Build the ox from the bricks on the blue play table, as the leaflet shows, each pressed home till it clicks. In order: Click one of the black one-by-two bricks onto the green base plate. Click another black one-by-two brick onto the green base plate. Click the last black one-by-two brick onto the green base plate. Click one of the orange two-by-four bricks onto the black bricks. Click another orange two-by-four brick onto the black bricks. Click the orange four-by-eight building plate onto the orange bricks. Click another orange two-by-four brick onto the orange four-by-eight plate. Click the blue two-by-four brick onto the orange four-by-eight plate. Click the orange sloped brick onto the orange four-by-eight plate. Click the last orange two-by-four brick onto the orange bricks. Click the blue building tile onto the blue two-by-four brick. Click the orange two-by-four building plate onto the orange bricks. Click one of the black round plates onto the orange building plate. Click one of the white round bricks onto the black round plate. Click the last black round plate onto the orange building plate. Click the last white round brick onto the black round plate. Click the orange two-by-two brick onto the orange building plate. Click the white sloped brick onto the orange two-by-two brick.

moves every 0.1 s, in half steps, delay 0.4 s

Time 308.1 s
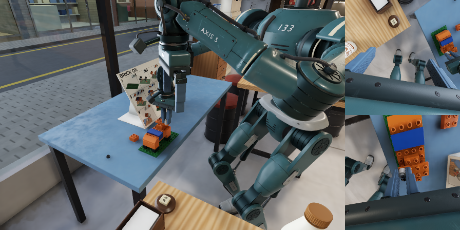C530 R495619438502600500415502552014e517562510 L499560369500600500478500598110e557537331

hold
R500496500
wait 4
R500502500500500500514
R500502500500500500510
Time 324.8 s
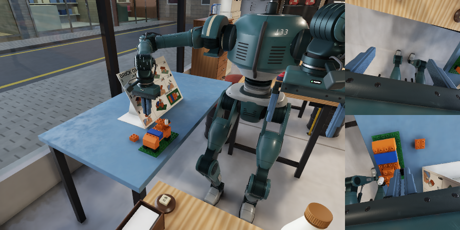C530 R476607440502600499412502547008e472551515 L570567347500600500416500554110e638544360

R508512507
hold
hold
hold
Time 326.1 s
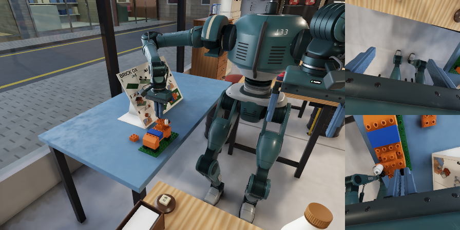C530 R486617448503600499414503552008e474551521 L570567347500600500416500554110e638544360

R502502499
R503502498
R502502499
hold
R500502500
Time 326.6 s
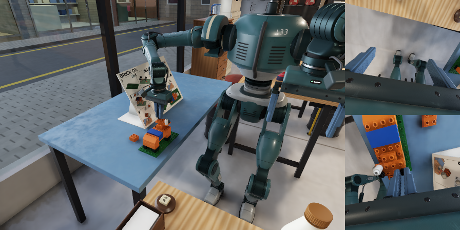C530 R486617448503600499414503552008e474551521 L570567347500600500416500554110e638544360

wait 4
R500502500
R500504500
R502506499
hold
R500508500
R501508502
R501510502
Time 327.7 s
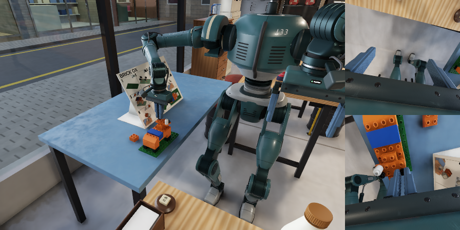C530 R487618448502600499414503552008e474551521 L570567347500600500416500554110e638544360

R501510502
hold
hold
hold
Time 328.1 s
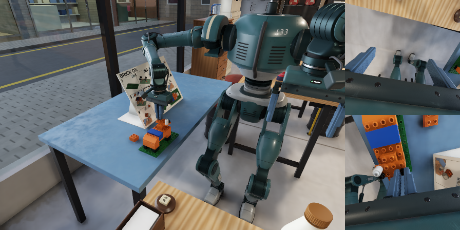C530 R487618448502600499414503552008e474552521 L570567347499600500416500554110e638544360

R500506500
R500504500
R500502500
R500500500
R500498500
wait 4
R500498500
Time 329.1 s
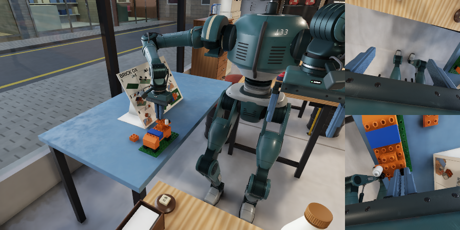C530 R487618448503600499414503552008e474552521 L570567347500600500416500554110e638544360

hold
hold
hold
R500500500
R500502500501500502515
R500502500501500502507
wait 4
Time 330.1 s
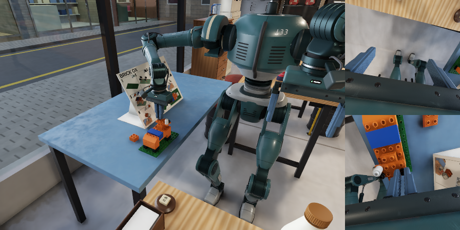C530 R487618448502600500414502552017e474552520 L570567347500600500416500554110e638544360

R500488500
R498472501500500500503
R495448507
R490430510500500500503
R482422522
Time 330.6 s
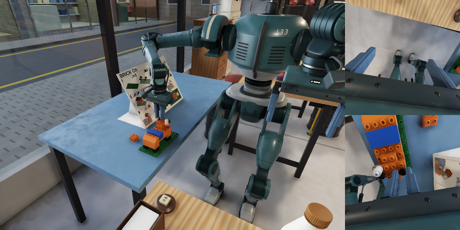C530 R487618448502600500414502552015e474552520 L570567347500600500416500554110e638544360

R473420531
R468420537
R465420540500500500505
R462420542
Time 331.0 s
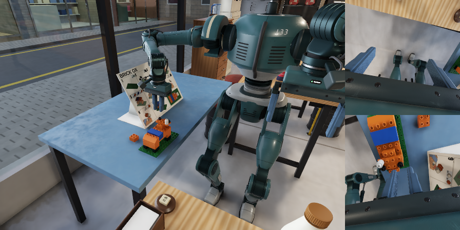C530 R485604450502600499414502552021e474547524 L570567347500600500416500554110e638544360

R463424547
R462436555
R459448565e531484547
R458464573
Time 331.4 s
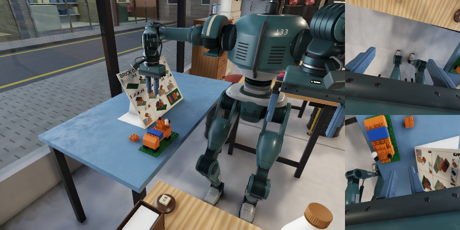C530 R477587459502600499414502552026e478540534 L570567347500600500416500554110e638544360

R459476580502500499505
R460484585
R461486586501500502497
R462486588e550486545
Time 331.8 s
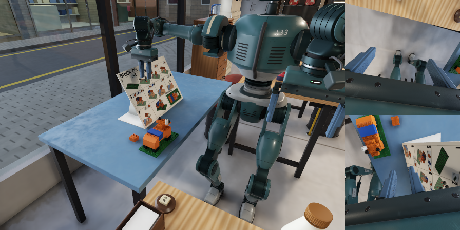C530 R469576472502600499414502552026e485536544 L570567347500600500416500554110e638544360

R462486588
R464488587
R467492587
R472496591
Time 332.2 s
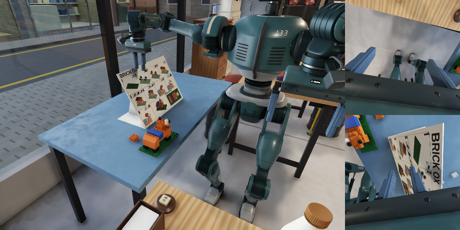C530 R462573488502600499414502551028e493532553 L570567347499600500416500554110e638544360

R477500594e541498526
R481502593
R486506592
R489506593
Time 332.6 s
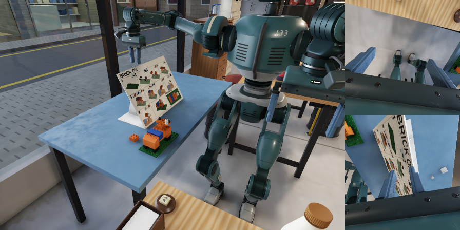C530 R454571509502600499414502551028e506529562 L570567347499600500416500554110e638544360

R488504595
R488504595e528504513
R490506597
R488508595
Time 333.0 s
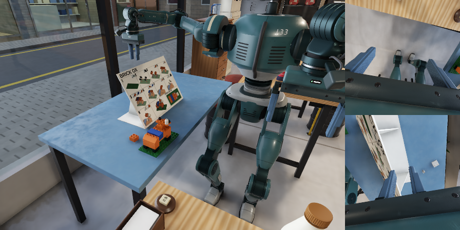C530 R451571526502600499414502551028e512529566 L570567347500600500416500554110e638544360

R489506593
R490504581
R492502567e500506500
R493502546
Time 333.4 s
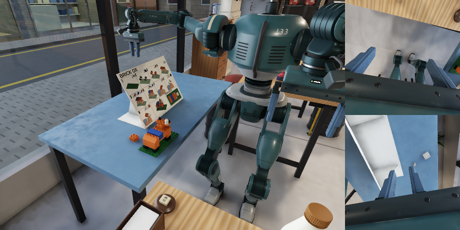C530 R448573549502600499414502551028e520529569 L570567347499600500416500554110e638544360

R495500529
R498500514
hold
hold
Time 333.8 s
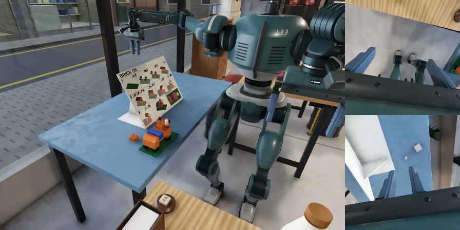C530 R447574563502600499414502551028e521530569 L570567347500600500416500554110e638544360

R500500500
hold
Re500476497
Re501452492
Re500440487
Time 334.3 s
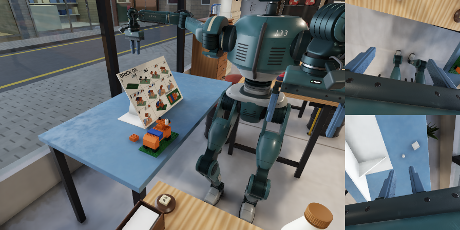C530 R446574565501600500414501551028e521530569 L570567347500600500416500554110e638544360

Re499442483
Re497442480
Re494444477
Re492446476
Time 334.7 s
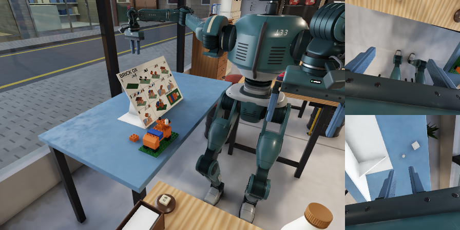C530 R446574565502600500414501551028e521525569 L570567347500600500416500554110e638544360

Re489448473
Re488452469
Re487454467
Re489468476
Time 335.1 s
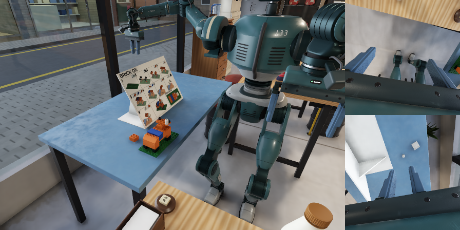C530 R446574565502600500414501551028e520510563 L570567347500600500416500554110e638544360

hold
hold
hold
R502512503
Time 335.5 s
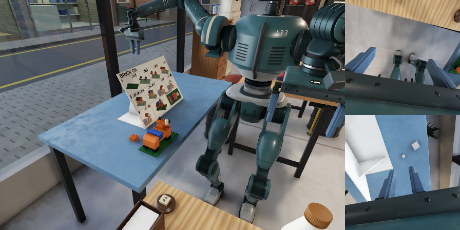C530 R446573565501600500414501551028e518501557 L570567347500600500416500554110e638544360

R505528509
R508550514
R512566519
R516578523
R517586528
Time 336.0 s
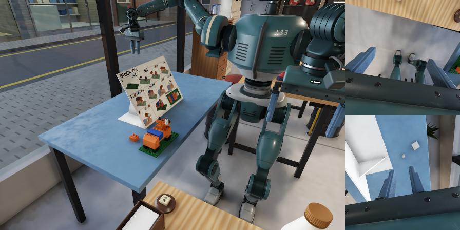C530 R446574565501600500414501552028e518501557 L570567347500600500416500554110e638544360

R515590526
R510594520
R507594515
R506594511
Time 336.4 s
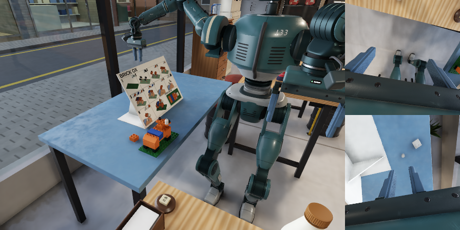C530 R449589570501600500414501551028e517507560 L570567347499600500416500554110e638544360

R505592506
R504588499
R503578498
R505564496
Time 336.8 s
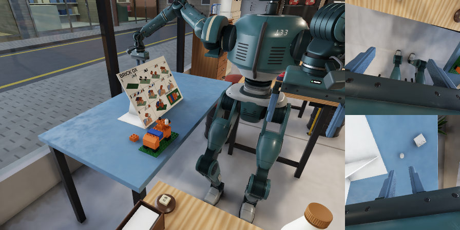C530 R451607573501600499414502551028e513514562 L570567347499600500416500554110e638544360

R504546499
R504530499
R501514502
hold
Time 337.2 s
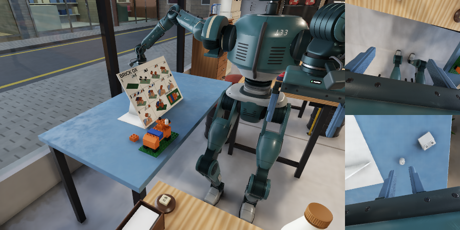C530 R452626574501600499414502551028e507524562 L570567347499600500416500554110e638544360

hold
hold
R500506500
R500512500499500498503
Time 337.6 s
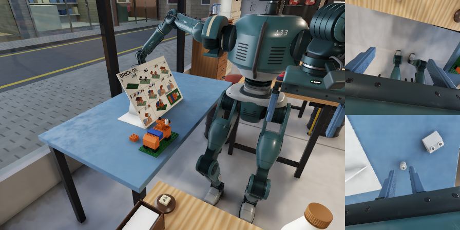C530 R453633574501600500414501551028e505528561 L570567347500600500416500554110e638544360

R498522501
R498530501499498498496
R500532500
R500528500
R500520500
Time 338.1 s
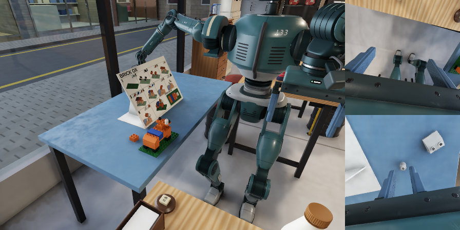C530 R453634574502600499414502551031e504530561 L570567347500600500416500554110e638544360

R500514500
hold
hold
hold
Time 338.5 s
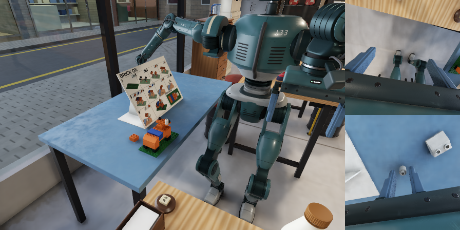C530 R453641574502600499414503551027e502534560 L570567347499600500416500554110e638544360

R500500500502500499473
hold
R500500500500500500500
R500500500
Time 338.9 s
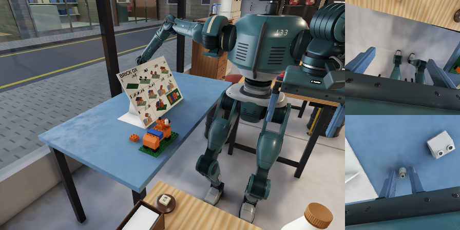C530 R453642574502600499414503551027e501535560 L570567347500600500416500554110e638544360

hold
hold
hold
hold
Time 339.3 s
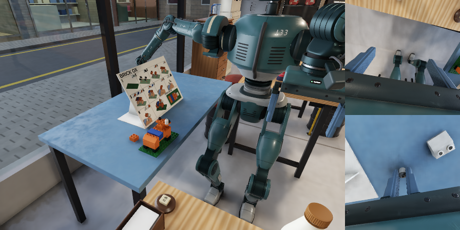C530 R453642574503600499414503551015e501535560 L570567347500600500416500554110e638544360

R500486500
R500470500
R500446503e524466512
R498428501
R497414502
R497408502500502500500
R494406502
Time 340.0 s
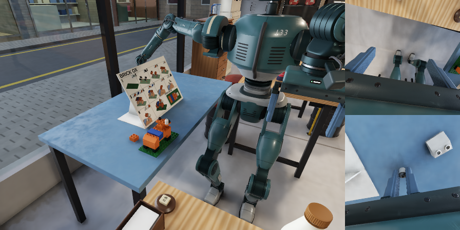C530 R453638574503600499414503551014e504531561 L570567347500600500416500554110e638544360

R496408501498500501500
R495408497
R493406491
R489408483
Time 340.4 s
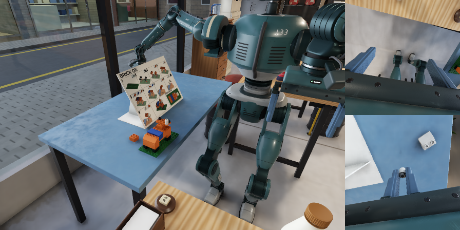C530 R452619575502600500414502551014e510519562 L570567347500600500416500554110e638544360

R487410477e517464489
R485410474
R483412472
R484424477
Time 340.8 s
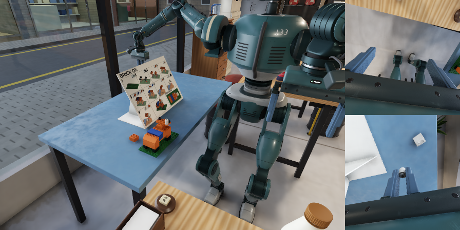C530 R450599573502600499414502551014e515509561 L570567347500600500416500554110e638544360

R489438483
R493456488
R495470491
R498486494
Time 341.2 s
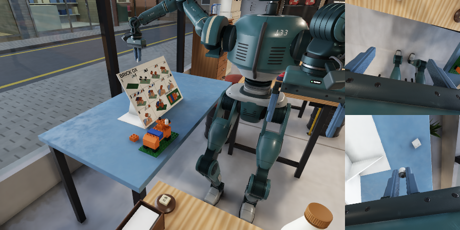C530 R448583568502600499414502551014e517504559 L570567347500600500416500554110e638544360

hold
R500500500
hold
hold
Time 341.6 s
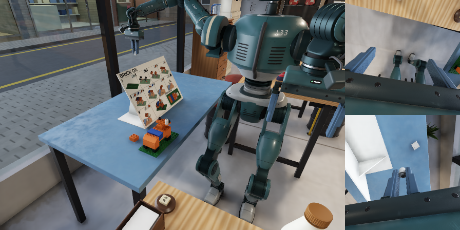C530 R446572565502600499414502551014e518500556 L570567347500600500416500554110e638544360

Re505520516
Re511538530
Re511546534
Re509548531
Re507550528
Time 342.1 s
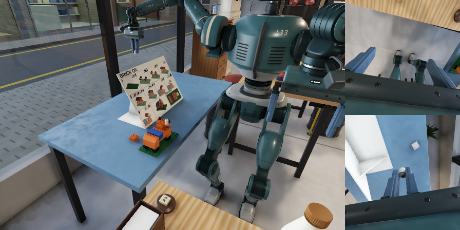C530 R446572565502600499414502551014e518501557 L570567347500600500416500554110e638544360

Re506552523
Re503554520
Re499556518
Re498548514
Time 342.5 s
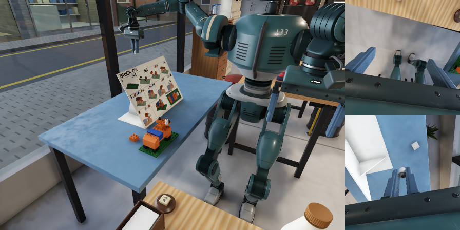C530 R446572565502600499414502551014e520512564 L570567347500600500416500554110e638544360

hold
hold
hold
R502500486
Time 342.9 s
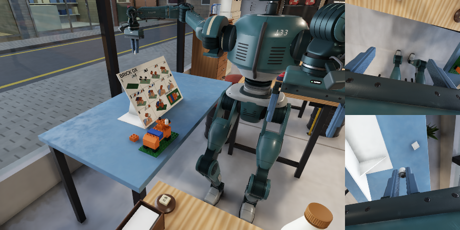C530 R446572565502600499414502551014e521522568 L570567347499600500416500554110e638544360

R504498469
R507496447
R507494428e496498498
R508492413
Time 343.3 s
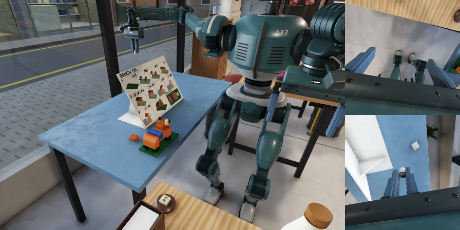C530 R446572564502600499414502551014e521523568 L570567347500600500416500554110e638544360

R510492406
R510492403
R510494403
R509496407e469502486
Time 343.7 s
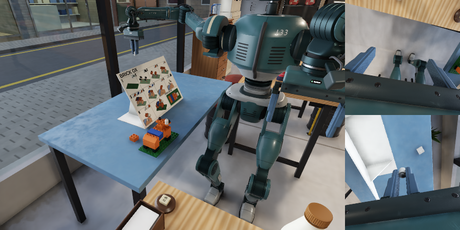C530 R447571550502600499414502551014e520522568 L570567347500600500416500554110e638544360

R507498408
R507498408
R510496406
R516498404
